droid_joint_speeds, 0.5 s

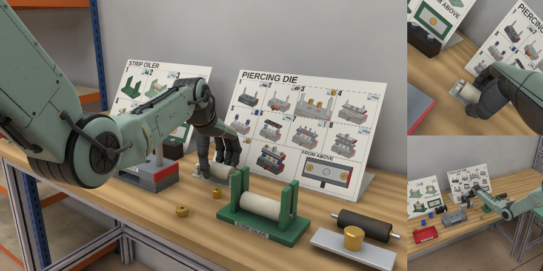R joints -10 29 69 -7 -61 11, 766 119 34, 0 0 -100, 100 0 0, 49, tips 19 22 149, 27 90 150, 5 90 150, -17 90 146. Torso joints 741. Base. Camera 45 -358 428, 77 55 -33, 57 -82 -1

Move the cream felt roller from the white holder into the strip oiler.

[0.00, 0.00, 0.00, 0.00, 0.00, 0.00, 0.82, 0.002, 0.023, -0.002, 0.000, -0.017, -0.001, 0.000, -0.015, -0.001, 0.002, -0.017, -0.002, 0.000, 0.000, 0.000, 0.000]
